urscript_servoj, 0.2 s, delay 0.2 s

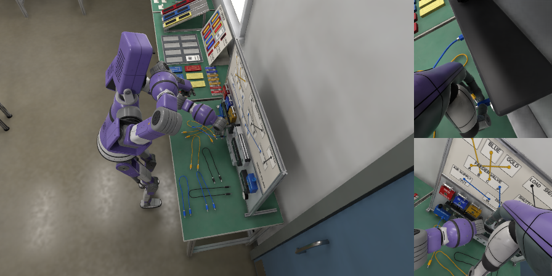R joints 157 25 -94 124 -73 84 -82, 291 6 504, 0 0 -100, 100 0 0, 72, tips 15 -12 123, 15 106 124, 6 44 74, -10 40 66. L joints 65 -7 -57 43 23 -90 137, 549 -9 53, 17 -35 -92, 3 -93 36, 0, tips 17 -35 106, 19 -56 108, 7 -45 63, -10 -43 56. Torso joints 527. Base. Camera 153 -886 1576, 17 50 -85, 98 -19 8
servoj([2.7370, 0.4333, -1.6437, 2.1702, -1.2782, 1.4588, -1.4304]) # right
rq_move(64) # right
set_thumb([0.015, -0.012, 0.123]) # right
set_index([0.015, 0.106, 0.124]) # right
set_middle([0.006, 0.044, 0.074]) # right
set_ring([-0.010, 0.040, 0.066]) # right
servoj([1.1315, -0.1178, -0.9880, 0.7422, 0.4031, -1.5774, 2.3979]) # left
rq_move(254) # left
set_thumb([0.017, -0.035, 0.106]) # left
set_index([0.019, -0.056, 0.108]) # left
set_middle([0.007, -0.045, 0.063]) # left
set_ring([-0.010, -0.043, 0.056]) # left
set_torso([0.527])
set_base([0.000, 0.000, 0.0000])

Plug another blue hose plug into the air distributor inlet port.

rq_move(65) # right
set_index([0.016, 0.106, 0.124]) # right
servoj([1.1528, -0.0876, -1.0751, 0.7797, 0.4917, -1.5826, 2.4396]) # left
rq_move(255) # left
set_thumb([0.019, -0.045, 0.101]) # left
set_index([0.021, -0.046, 0.102]) # left
set_base([0.000, 0.000, 0.0001])
